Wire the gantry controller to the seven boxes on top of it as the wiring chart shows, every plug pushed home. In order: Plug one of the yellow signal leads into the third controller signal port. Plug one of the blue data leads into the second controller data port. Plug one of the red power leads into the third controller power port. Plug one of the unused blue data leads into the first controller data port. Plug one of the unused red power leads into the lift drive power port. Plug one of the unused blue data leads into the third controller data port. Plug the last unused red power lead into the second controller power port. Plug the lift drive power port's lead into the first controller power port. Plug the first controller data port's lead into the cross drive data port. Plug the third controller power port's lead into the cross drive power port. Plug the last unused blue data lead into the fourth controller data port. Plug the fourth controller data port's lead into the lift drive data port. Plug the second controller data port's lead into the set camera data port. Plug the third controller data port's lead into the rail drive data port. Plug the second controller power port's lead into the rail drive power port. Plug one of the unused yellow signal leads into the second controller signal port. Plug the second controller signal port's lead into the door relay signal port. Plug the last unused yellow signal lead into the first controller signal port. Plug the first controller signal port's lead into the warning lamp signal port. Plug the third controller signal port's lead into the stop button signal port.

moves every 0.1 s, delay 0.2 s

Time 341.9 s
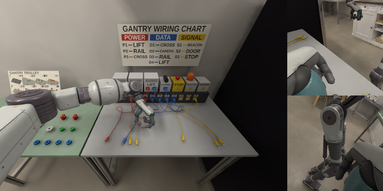C536 R619650193500600496400500501012t524536633i526581636m508554593e641499145 L499634345483588456407500536014t524466633i526417635m509446593e397568319 E500537

B500528500
B500525499
B500523499
B500520499
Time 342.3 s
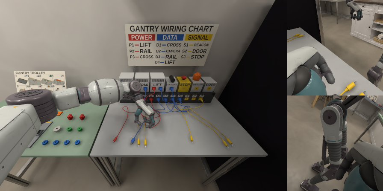C536 R619649193500600496400500501012t524536633i526581636m508554593e642499145 L499634345483588456407500536014t524466633i526417635m509446593e398568319 E500537

B500517500
B500513500
B500510500
B500507500
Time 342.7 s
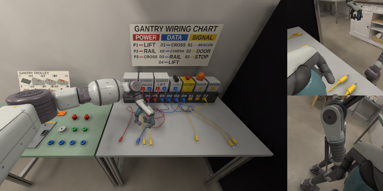C536 R619649193500600496400500501012t524536633i526581636m508554593e641499145 L499634345483588456407500536014t524466633i526417635m509446593e397568319 E500537

B500504500
hold
hold
hold
